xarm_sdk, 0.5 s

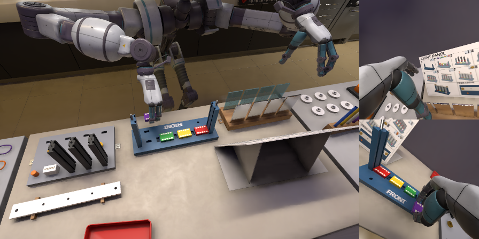R 632 -342 81, 1 -9 -100, 98 -18 2, 32, tips 21 31 153, 29 83 155, 6 83 154. L 790 201 281, 22 -8 -97, -95 -24 -20, 119, tips 21 14 152, 30 -130 154, 6 -130 154. Camera 1136 -459 669, -57 27 -78, 41 91 2
right.set_servo_cartesian([631.8, -342.2, 81.0, 178.6, 5.2, 79.7])
right.set_gripper_position(227)
right.move_thumb(20.9, 31.0, 153.2)
right.move_index(29.3, 82.8, 154.6)
right.move_middle(5.7, 83.5, 154.1)
left.set_servo_cartesian([790.2, 200.7, 281.3, -168.4, -7.7, -77.1])
left.set_gripper_position(850)
left.move_thumb(21.4, 13.5, 151.9)
left.move_index(29.9, -129.6, 153.6)
left.move_middle(5.8, -130.1, 154.5)

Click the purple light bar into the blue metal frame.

right.set_servo_cartesian([697.4, -361.2, 65.9, 178.3, 4.8, 79.7])
right.set_gripper_position(119)
right.move_thumb(24.9, 60.0, 144.2)
right.move_index(29.4, 64.0, 148.9)
right.move_middle(6.3, 74.4, 151.3)
left.set_servo_cartesian([789.9, 200.3, 281.1, -168.4, -7.8, -77.1])
